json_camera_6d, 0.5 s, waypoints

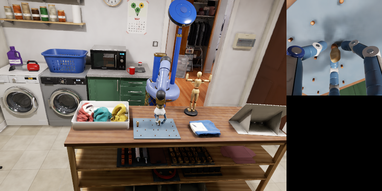R 132 225 1434, -1 90 44, 53 38 -76, 32, tips 0 -24 147, 21 12 146, -21 12 147. Base. Camera 860, 7 -90 -44
{"arm": {"position": [0.132, 0.225, 1.434], "rotation": [0.851, -0.220, 0.478, 0.526, 0.379, -0.762], "gripper": 0.032, "thumb": [0.000, -0.024, 0.147], "index": [0.021, 0.012, 0.146], "middle": [-0.021, 0.012, 0.147]}, "base": [0.000, 0.000, 0.000]}

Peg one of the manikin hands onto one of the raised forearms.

{"arm": {"position": [0.130, 0.237, 1.439], "rotation": [0.850, -0.219, 0.478, 0.526, 0.377, -0.762], "gripper": 0.029, "thumb": [0.000, -0.021, 0.147], "index": [0.019, 0.011, 0.146], "middle": [-0.018, 0.010, 0.147]}, "base": [0.000, 0.000, 0.000]}
